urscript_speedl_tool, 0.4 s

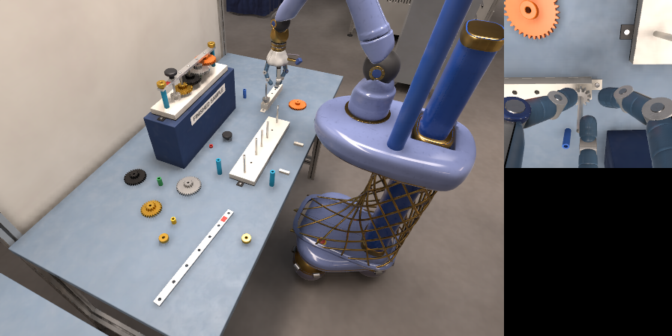R 99 678 1176, -2 100 -2, -81 -3 -59, 24, tips 0 -20 146, 17 10 146, -18 10 147. Base. Camera 822, 0 71 70, 100 0 0

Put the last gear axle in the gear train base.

speedl(in_tool([-0.174, -0.176, 0.020, 0.03, 0.00, 0.00]), a=5)
rq_move(211)
set_thumb([0.000, 0.000, 0.000])
set_index([0.000, 0.000, 0.000])
set_middle([0.000, 0.000, 0.000])
set_base([0.000, 0.000, 0.000])
